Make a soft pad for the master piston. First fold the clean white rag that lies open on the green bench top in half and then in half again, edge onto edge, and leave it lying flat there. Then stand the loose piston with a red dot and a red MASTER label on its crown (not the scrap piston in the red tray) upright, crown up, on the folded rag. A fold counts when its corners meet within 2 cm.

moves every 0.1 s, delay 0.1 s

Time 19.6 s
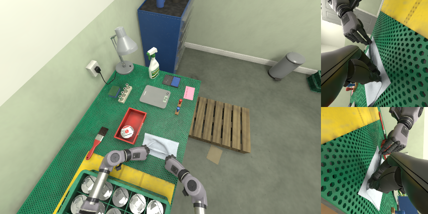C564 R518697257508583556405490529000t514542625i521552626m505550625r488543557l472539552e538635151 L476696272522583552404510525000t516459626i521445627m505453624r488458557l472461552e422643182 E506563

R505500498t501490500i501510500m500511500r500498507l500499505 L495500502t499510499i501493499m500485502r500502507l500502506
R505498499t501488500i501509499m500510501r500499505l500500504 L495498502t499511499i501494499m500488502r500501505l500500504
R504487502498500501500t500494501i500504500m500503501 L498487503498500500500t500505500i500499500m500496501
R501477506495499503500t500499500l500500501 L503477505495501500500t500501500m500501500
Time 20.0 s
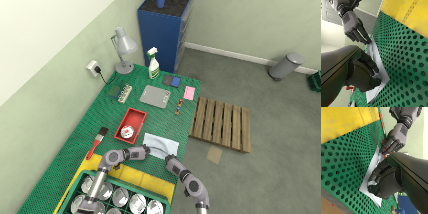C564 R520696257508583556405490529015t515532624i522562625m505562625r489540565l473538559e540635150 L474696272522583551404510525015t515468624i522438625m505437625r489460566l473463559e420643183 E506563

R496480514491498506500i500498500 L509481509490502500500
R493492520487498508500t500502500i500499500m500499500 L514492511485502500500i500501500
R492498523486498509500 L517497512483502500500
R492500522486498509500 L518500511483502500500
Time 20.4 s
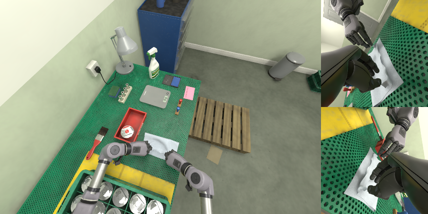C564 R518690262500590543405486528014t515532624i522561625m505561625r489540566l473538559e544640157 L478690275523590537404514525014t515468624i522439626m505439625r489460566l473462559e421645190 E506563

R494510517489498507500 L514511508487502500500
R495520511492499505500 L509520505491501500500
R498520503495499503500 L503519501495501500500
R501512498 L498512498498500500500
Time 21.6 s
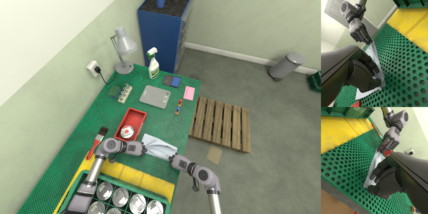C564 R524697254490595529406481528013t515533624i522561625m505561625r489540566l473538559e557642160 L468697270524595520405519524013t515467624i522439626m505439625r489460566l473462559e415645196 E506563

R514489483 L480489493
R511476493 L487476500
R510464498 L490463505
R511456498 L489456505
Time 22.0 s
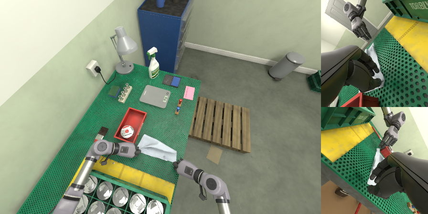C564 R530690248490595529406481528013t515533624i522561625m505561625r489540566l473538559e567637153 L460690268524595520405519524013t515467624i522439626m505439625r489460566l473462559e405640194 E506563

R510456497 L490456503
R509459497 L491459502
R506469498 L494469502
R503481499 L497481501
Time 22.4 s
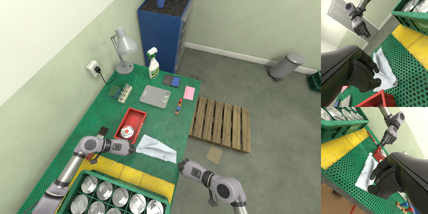C564 R534672246490595529406482528013t515533624i522561625m505561625r489540566l473538559e583632153 L456672270523595520405518524013t515467624i522439626m505439625r489460566l473462559e391633198 E506563

R501491500 L499491501
hold
hold
hold
B499500501
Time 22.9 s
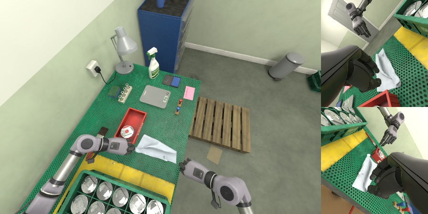C564 R534669246490595529406481528013t515533624i522561625m505561625r489540566l473538559e589630154 L456669270523595520405518524013t515467624i522439626m505439625r489460566l473462559e388630200 E506563

B490502507
B476506516
R499501496 B463509524
B459510527
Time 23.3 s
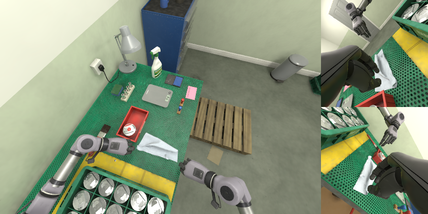C564 R535669247490595529406481528013t515533624i522561625m505561625r489540566l473538559e589630155 L456669270524595520405518524013t515467624i522439626m505439625r489460566l473462559e388630202 E506563

B466508522
B481504512
hold
hold
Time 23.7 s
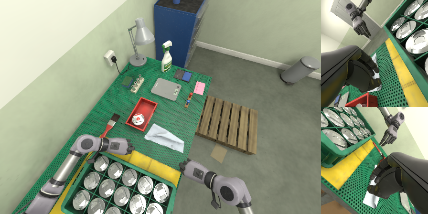C564 R534669246490595529406481528013t515533624i522561625m505561625r489540566l473538559e589629154 L455669270524595520405519524013t515467624i522439626m505439625r489460566l473462559e388630200 E506563

hold
hold
hold
hold
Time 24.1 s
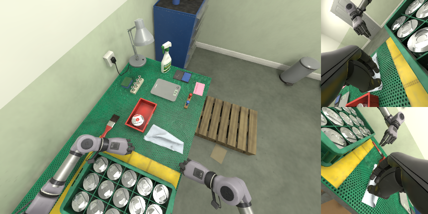C564 R534669246490595529406481528013t515533624i522561625m505561625r489540566l473538559e589630154 L456669270523595520405518524013t515467624i522439626m505439625r489460566l473462559e388630200 E506563

R499504508500501500500t500501500m500499500 L506504507500497500500i500502499m500501500
R497508516501502500500t500504500i500497500m500495500 L513508514500494499500t500497500i499506499m500504500
R496513526501503499500t500505500i500496500m500495500 L520513522500490499500t500496500m500505500
R496517534502504499500t500505500m500495500 L525516528501488499500i500504500m500505500
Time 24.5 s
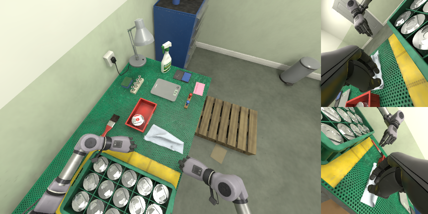C564 R534671250491595530406481530009t515535624i522560625m505558626r489540566l473538559e585632156 L459671274523595521404519519010t515466624i521442625m505441625r489460566l473462559e392633200 E506563

R495520539502505499500t500505500i500496500m500495500 L529519532501485499500t500496500i500504500m500505500
R495520540502506499500t500504500i500496500m500495500 L531520534501484498500t500496500i500504500m500505500
R494521541502506500500t500505500i500496500m500495500 L532521535501484498500i500504500m500504500
R495523539502505500500i500495500 L530522534501485499500t500496500m500503500
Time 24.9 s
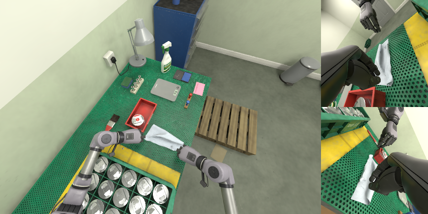C564 R532680267494594533409482536000t515540625i521555625m505552626r489540566l473538559e571642166 L471679287520594527402521498000t515461624i521447625m505448625r489460566l473462559e410644203 E506563

R496530529502504499500t500504499i500498500m500498499 L522530526501488499500t500496500
R497536516t501516494i499492497m500492496r500501498l500500499 L512536516501493499500t501497499i500502499m500502499
R497531505t502520492i499491496m500491495r500500497l500500497 L504531505t502484494i499509497m500508496r500500498l500500499
R497521502t501511496i500495498m500495497r500500497 L500520501t502480491i499512495m500510494r500500497l500500497
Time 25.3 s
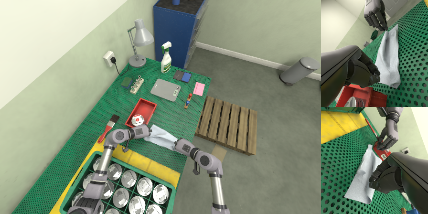C564 R530693277496594535410482540000t515544624i521553625m505549625r489540565l473538559e561647175 L479692297517594529404523484000t515459624i521448625m505450625r489460566l473462559e426649206 E506563

R495511505t501503499i500498499m500499499r500500497 L500510501t501489497i499507498m500505498
R491506507i500498499r500500497l500500498 L500507500t501498499i500503499m500499500r500500497
R488502507t502517493i499491496m500492496r500501497l500500498 L499504500t501499499i500502499r500500497l500500498
R488501506t504530485i499484493m500485492l500500498 L499503499i500502499l500500498
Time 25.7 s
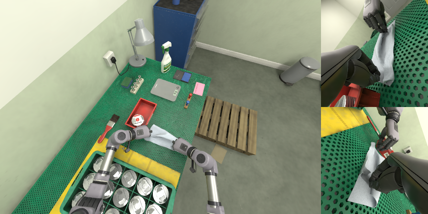C564 R527697279496594535410482540000t515543624i521554625m505550625r489540561l473538556e557648177 L479697297517594530404523484000t515458624i521449626m505451625r489460562l473462556e428649206 E506563

R491500504t506537479i498481491m500482489r500501498l500501498 Lt500497499m500501500r500499498l500499498
R495499501t506535479r500501498l500501498 L500500499
R497499496r500501498l500501498 L498500496l500499500
R496500492r500501498l500501498 L496500493499500501500
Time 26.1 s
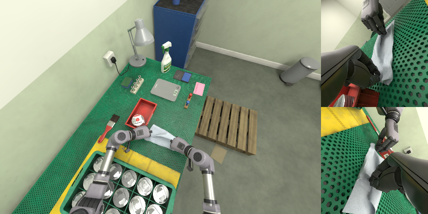C564 R524697281497594535410482540000t515548623i521554625m505547624r488542558l473539553e553648179 L479697297517594530404523484000t515459624i521449625m505451625r488459560l473462554e428649206 E506563

R494501488i498480490r500501498 L493500490498502502500
R494501486l500501499 L492500489496505504500
R494500486l500501499 L491500489495507505500t501491497i499506498m500505498r500500501
R494499485 L491500488494508505500t503477490i499513495m500512494
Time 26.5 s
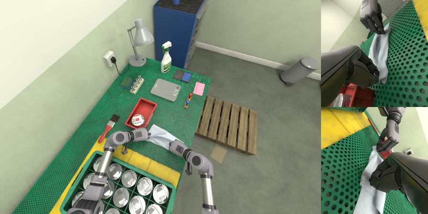C564 R522697276497594535410482540000t515548623i521554625m505547624r488543556l472540551e551647175 L476697293515596526402518488000t515459624i521449625m505451625r488459560l473461555e425648205 E506563

R493500485 L491500488493509505500t505465480i498521490m500517489r500500499l500500499
R493500485 L491499488493509505500t506465480m500516489r500499497l500499498
R494500486 L491499489494508504500
R495500486 L491500489494507504500r500499497l500499498
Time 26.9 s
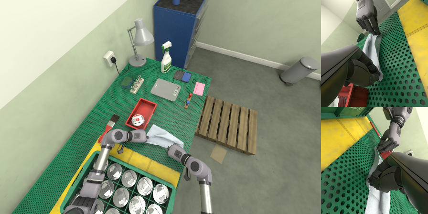C564 R519697269497594535410482540000t515548623i521554625m505547624r488543556l472540551e548645168 L472697287510598516401511499000t515455623i521449626m505454624r488458559l472461553e422648207 E506563

R495500488 L493500490495506503500r500499498l500499498
R496500492 L495500493496505502500
R498500496 L497500497
hold
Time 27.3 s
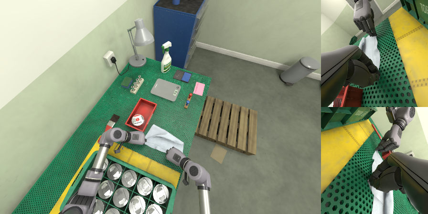C564 R517697265497594535410482540000t515548623i521554625m505547624r488543556l472540551e545643164 L469697283508599509400507506000t515455623i521449626m505454624r488457556l472460551e421647209 E506563

hold
hold
R500493500t505528483i499482491m500487491r500500501l500500501 L501493500t505472485i499518492m500512492
R500485501498500500500t502510494i500494497m500500497r500499504l500498504 L501486501500501501500t502490495i500505497m500499498r500502504l500502503
R501483504493501500500t500487500i501508499m500513500r500500507l500499504 L503484503499505502500t500512501i501490501m500484501r500502507l501503506
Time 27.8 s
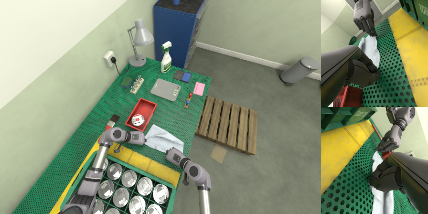C564 R517696265496594535410482540000t515548623i521554625m505547624r488543556l472540551e545643163 L469696283508599508400507506000t515455623i521449626m505454624r488457556l472460551e420647209 E506563

R502486509489501499500t500479502i501511500m500516501r500498509l501497506 L506486505497509503500t500520502i501484500m500478503r500501507l500501505
R503487512485501499500i501511500m500516502l500499506 L509487507497511503500t499519502m500484502r500501506l500501505
R503487512484501499500l500499504 L509487507497512504500m500491501r500501504l500500504
R502488509485501498500l500500502 L508489505496512504500t500504500
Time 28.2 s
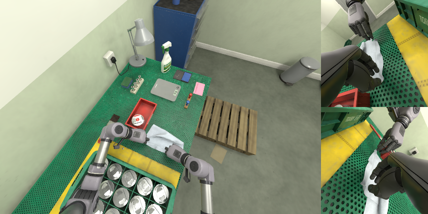C564 R518690267498598521411488543017t515531624i522564625m505562625r489541565l473537558e546646170 L471690285505600505402504517020t515470624i522435626m505435626r489459564l473462557e423648215 E506563

R502491507487501499500 L507490504497511503500m500499500
R501493506490501499500 L505493503498507502500t501499500i500501499
R501496504493501499500 L503495502498505501500
R500498501 L502498501
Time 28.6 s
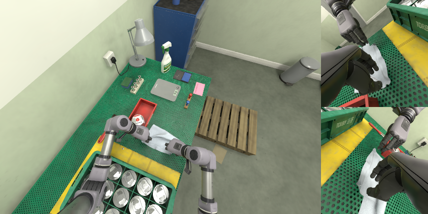C564 R519686270500600503411499546025t515527625i522567625m505567625r489540566l473538559e547649182 L474686286501600501405500531027t515474624i522433626m505433626r489460566l473462560e430648223 E506563

hold
hold
R500500500
hold
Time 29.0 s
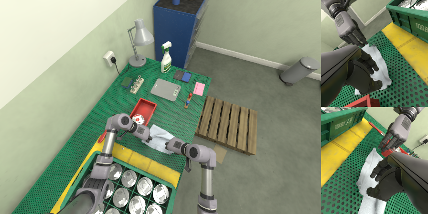C564 R519686270500600500411500546025t515527625i522567625m505567625r489540566l473538559e547649184 L474686287501600500406501533025t515473624i522433625m505433626r489460566l473462560e431648224 E506563

R499505500 L500505500
R498511498 L501511500
R497516497 L502516500
R497520497 L502520500
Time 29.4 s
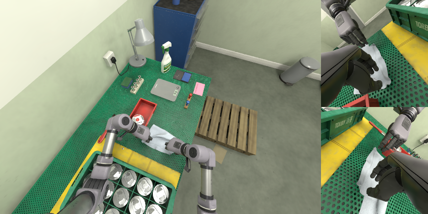C564 R518688270500600500411500546025t515527625i522567625m505567625r489540566l473538559e546649183 L475688287500600500406501533025t515473624i522433625m505433626r489460566l473462560e431648224 E506563

R498520498 L501519501
R499517499 L500517501
R500513500 L500513500
R500510500 L500510500
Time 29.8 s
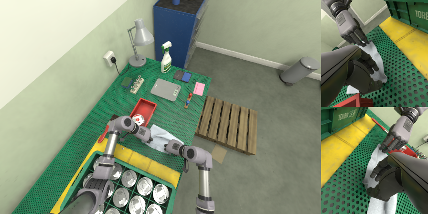C564 R518696269500600500411500546025t515527625i522567625m505567625r489540566l473538559e546649182 L475695287501600500406501533025t515473624i522433625m505433626r489460566l473462560e432648224 E506563

R500507500 L500507500
R500504500 L500504500
L500503500
L500503500500500501500
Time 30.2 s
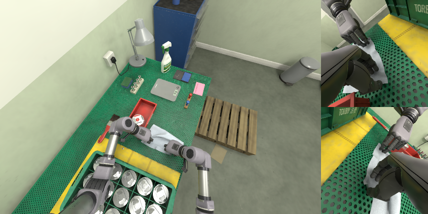C564 R518698269500600500411500546025t515526625i522567625m505566625r489540566l473538559e546649182 L475698287501600500406501533025t515473624i522434625m505433625r489460566l473462560e432649224 E506563

Rm500501501
hold
Rt500504500m500500501 Lt500499500m500501500
R499502500t500506500i500497501m500496501 L501502500t500496500i500503500m500504500
R498501501 L502501499
R497501501t500508499i500496500m500495500 L502501499t500495500m500504501
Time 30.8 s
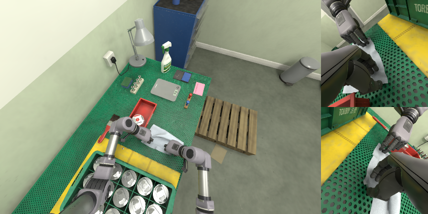C564 R517698269500600501411500546024t515527625i522566625m505566625r489540566l473538559e546649182 L475698287500600500406500534025t515473624i522434625m505434625r489460566l473462560e433649224 E506563

R498502500t500506500i499494500m500495500 L503501498t500495500i500503501m500504501
R498502500t500505500i499494500m500495500 L503501498t500495500i500503501m500504501
R498501500t500504500m500495500 L503501498t500495500i500504500m500505500
R498502500t500506500i499493500m500495500 L502502498t500495500i499506500m500505500
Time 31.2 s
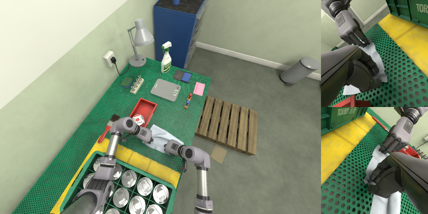C564 R516698270500600501411500546010t515535625i522560626m505559625r489540566l473538559e544648182 L477698287500600500406500533014t515468625i522438626m505440625r489460566l473462560e434649223 E506563

R498502501t500506500i499493500m500495500 L502502498t500495500i499506500m500505500
R498502501t500505500i499493499m500495500 L502501498t500495500m500505500
R498502500t500507499i499492498m500495500 L503502498t500494499i499507499m500505500
Rt500507499m500495500 Lt500494499i499507499m500505500
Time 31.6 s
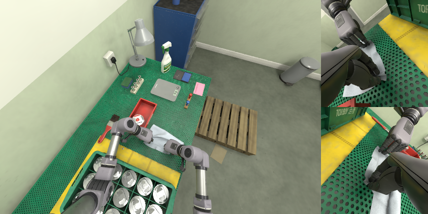C564 R515698270500600501411500546000t515539625i521554626m505554625r489540566l473538559e543648183 L478698286500600500406500533003t515463625i521444626m505446625r489460566l473462560e435649223 E506563

R500501500t500503499m500494500 L500501499m500505500
R502497501t501512496i499494498m500495498 L502496501t500493500i499506499m500505500
R505491503t503527489i499486494m500488493r500500498l500500498 L504491504t500497499i500503499m500501499
R508483507t506541479i498479490m500483488r500500497 L508483507t502482493i499510496m500508495r500500498l500500498
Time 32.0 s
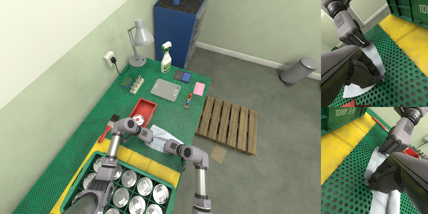C564 R515698270500600500411500546000t514538626i521551626m505550626r489540566l473538559e543648183 L478698286500600500406500533000t515462625i521448626m505450626r489460566l473462560e435649223 E506563

R509479509t507544476i498477489m500481487l500500497 L509479509t504466484i498519492m500516490r500500497
R506485506r500500497 L506485506t507456476i498523489m500520488l500500497
Rr500500497l500500498 L502494502r500500497
Rl500500498 Lr500500497l500500498
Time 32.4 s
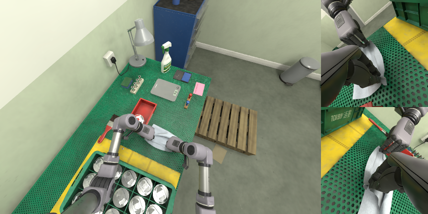C564 R518691273501600501411500546000t514541625i521550625m505550626r489540563l473538557e546649186 L481691289500600500406500533000t514461625i521450625m505453625r489460564l473462558e438649226 E506563

Rr500500497l500500498 Ll500500498
Rm500481488l500500498 Lr500500497l500500498
Rr500501497l500501498 Ll500500498
Rl500501498 Lr500499497l500499498
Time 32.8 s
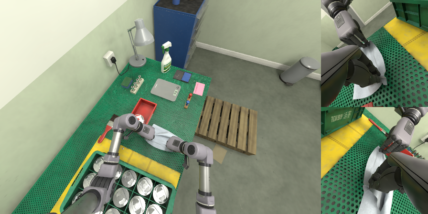C564 R518691273500600500411500546000t514541625i521550625m505550626r489541559l473538554e546649186 L481691289500600500406500533000t514461625i521450625m505454625r489460560l473462555e438649226 E506563

Rr500501498l500501498 Ll500499498
Rr500501498 Lr500499498l500499498
Rl500501499 Lr500499498l500499498
Rr500501499
Rl500501499 Lr500499499l500499499
Rl500501499 Ll500499499
Lr500499500
R500500501
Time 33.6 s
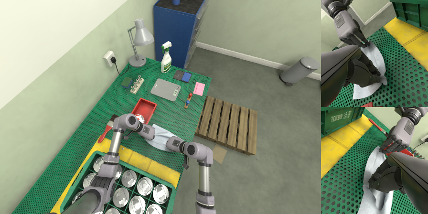C564 R518691273500600500411500546000t514541625i521550626m505550626r488543556l472540551e546649186 L481691289500600500406500533000t514461625i521450626m505454625r488458556l472460551e438649226 E506563

R503495504499500501500 L502495504
R508489508498500501500 L506489508498500501500
R514482514497500501500 L511481515497500501500
R518477519496500502500 L515476519496500502500
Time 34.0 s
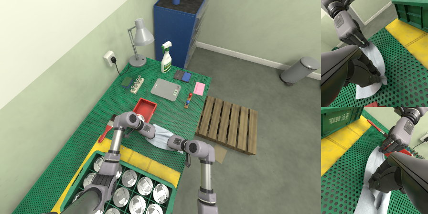C564 R520688275499600498411500546000t514541625i521550625m505550626r488543556l472540551e548650189 L483688291499600498406500533000t514461625i521450626m505454625r488457556l472460551e439648228 E506563

R520475523495500503500 L516475523495500502500
R521475527494500503500 L518475527494500502500
R522479531494500502500 L519479531494500503500
R522484533494500502500 L519484533495500503500
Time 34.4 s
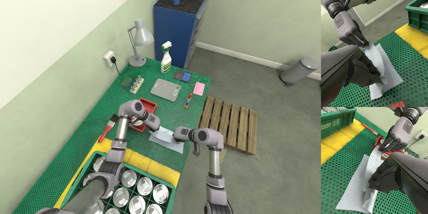C564 R528678285496600491411500546000t514541625i521550625m505550626r488543556l472540551e559650203 L490678301496599491406500534000t514461625i521450626m505454625r488457556l472460551e446644241 E506563

R522489536494500502500 L519489535495500503500
R522493538494500503500 L519493537494500502500
R520495535495500502500 L517495535495500502500
R518496531496500502500 L516495531496500502500
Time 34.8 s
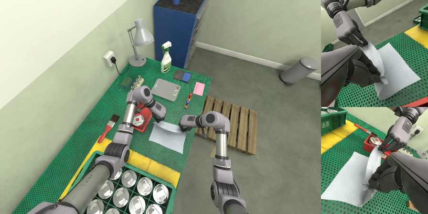C564 R537673300492598482411501546000t514541625i521550625m505551626r488543556l472540551e567645222 L498673315492598482406499534000t514461625i521450626m505454625r488457556l472460551e453634259 E506563

R513497522497500501500 L511497522498499502500
R509499514498500501500 L507499515498499501500
R505500507 L503500509
R502500502
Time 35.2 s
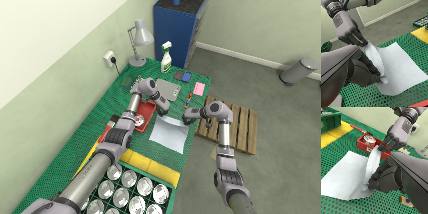C564 R542672308490597478411501546000t514541625i521550625m505551626r488543556l472540551e571640233 L502672323490597477406498534000t514461625i521450626m505454625r488457556l472460551e457621272 E506563

hold
R500501499
hold
hold
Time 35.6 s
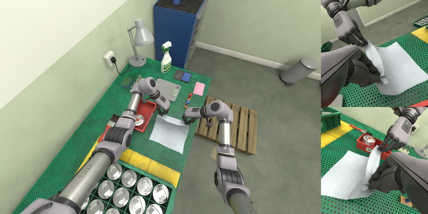C564 R542672309490597478411501546000t514541625i521550625m505551626r488543556l472540551e571640234 L502672324490597477406498533000t514461625i521450626m505454625r488457556l472460551e457620273 E506563

hold
hold
hold
hold
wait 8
